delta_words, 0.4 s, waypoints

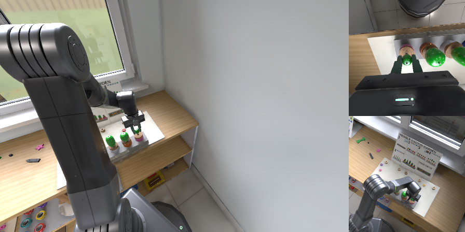R -219 587 497, 0 100 0, -85 0 -53, 25. Base. Camera 701, 0 69 73, 100 0 0

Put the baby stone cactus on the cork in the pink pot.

R right 1 down 11 tipaway 0 close 10
